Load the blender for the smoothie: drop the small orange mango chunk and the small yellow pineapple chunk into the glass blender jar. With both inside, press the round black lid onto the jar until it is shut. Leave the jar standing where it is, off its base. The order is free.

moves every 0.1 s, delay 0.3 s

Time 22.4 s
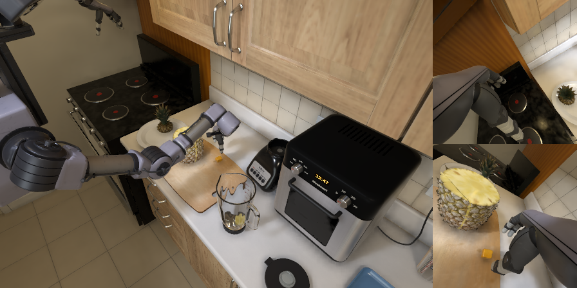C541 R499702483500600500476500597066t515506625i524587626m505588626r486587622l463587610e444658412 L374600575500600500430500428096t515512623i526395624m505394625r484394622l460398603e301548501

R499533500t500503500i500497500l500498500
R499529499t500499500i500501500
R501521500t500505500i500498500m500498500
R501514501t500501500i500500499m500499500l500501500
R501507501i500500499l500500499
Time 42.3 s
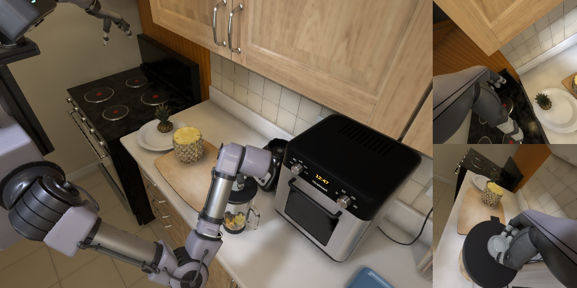C541 R514667398500600501485499599031t516523624i523571625m505567625r488563622l469563610e477666325 L392600544500600500430500428096t515512623i526395624m505394625r484394622l460398603e319548470

hold
R500500500
hold
hold
hold
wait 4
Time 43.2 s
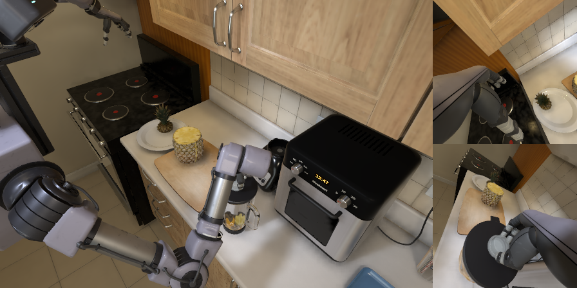C541 R514667398500600501485499599031t515523624i523571625m505567625r488563622l469563610e477666325 L392600544500600500430500428096t515512623i526395624m505394625r484394622l460398603e319548470

hold
Rt502518496i499490498m500493498
Rt501500500i500499500m500499500
Rt500499500i500501500m500501500r500501500l500501500
hold
Rt500500499i500501500m500501500r500502500l500502500
Ri500501500m500501500r500502500l500502500
Rt500496500i500505500m500506500r499506500l499505500
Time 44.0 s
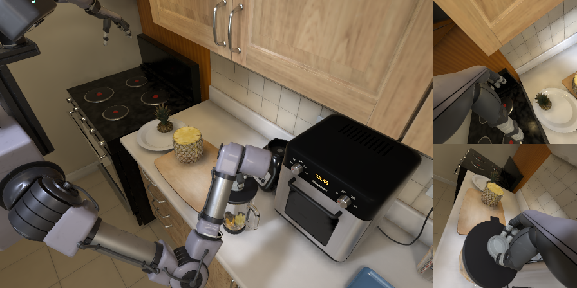C541 R514667398500600501485499599035t515521624i523573625m505568626r488564622l468564610e477666325 L392600544500600500430500428096t515512623i526395624m505394625r484394622l460398603e319548470

Rt500492500i501509500m500510499r499510500l498509500
Rt500490500i501511500m500512499r499511500l497515500
Rt500492500i501509500m500510500r499512500
Rt500496500i500504500r499510500l498509499
Rm500502500l499505499
Ri500498500
Ri500497500l500501500
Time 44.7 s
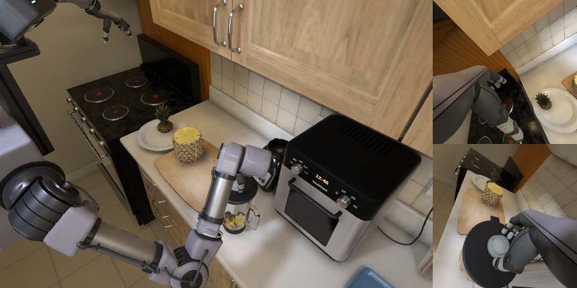C541 R514667398500600501485499599057t515511624i524585625m505581625r487577622l465579610e477666325 L392600544500600500430500428096t515512623i526395624m505394625r484394622l460398603e319548470

R500495500t500497500i500501500m500503500r500503500l499503500
R500486500499500500500t500494500i501506500m500507500r499507500l499503501
R498475499t500491500i501509500m500510500r499509500l499505500
R493464496t500492500i501508500m500508500r499508500l499504499
R487460491m500505500l499505498
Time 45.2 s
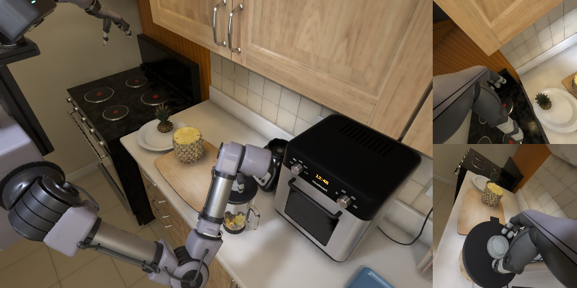C541 R514666398500600501485499599059t515509624i524584625m505584625r486584622l464584609e477666325 L392600544500600500430500428096t515512623i526395624m505394625r484394622l460398603e319548470

R481464486
R479472485
R483480488
R490488494
hold
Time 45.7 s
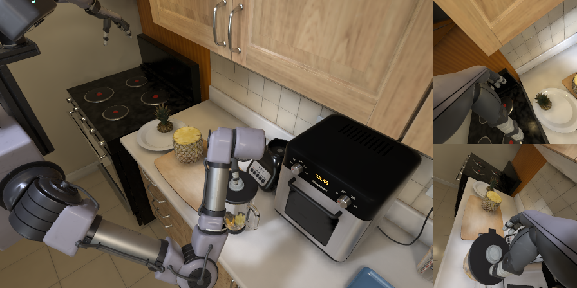C541 R507647394501600500485500599079t515500624i525594626m505594625r485594622l463589609e483657323 L392600544500600500430500428096t515512623i526395624m505394625r484394622l460398603e319548470

R499499499
hold
hold
hold
hold
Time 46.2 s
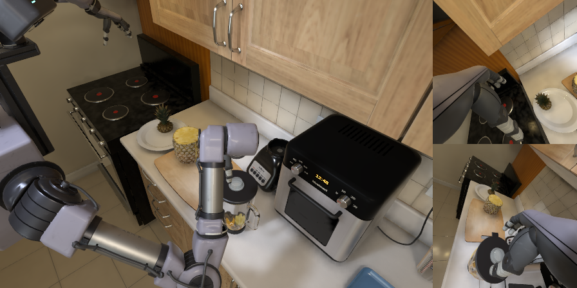C541 R504643391500600500485500599080t515500624i525594626m505594625r485594622l463590609e485652316 L392600544500600500430500428096t515512623i526395624m505394625r484394622l460398603e319548470

R501500500
hold
hold
hold
hold
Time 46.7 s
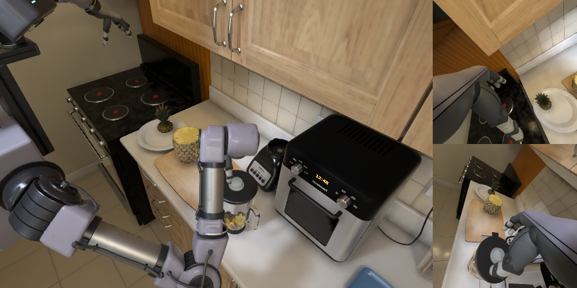C541 R504643391500600500485500599080t515500624i525594626m505594625r485594622l463590609e485652316 L392600544500600500430500428096t515512623i526395624m505394625r484394622l460398603e319548470

hold
hold
hold
hold
hold
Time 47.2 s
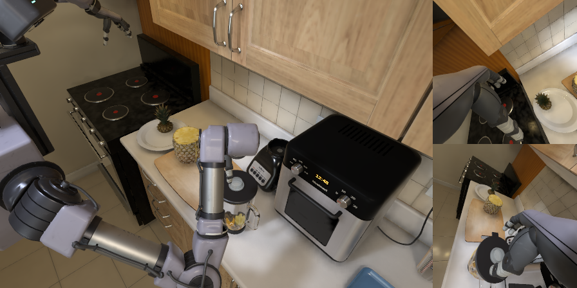C541 R504643391500600500485500599080t515500624i525594626m505594625r485594622l463590609e485652316 L392600544500600500430500428096t515512623i526395624m505394625r484394622l460398603e319548470

done
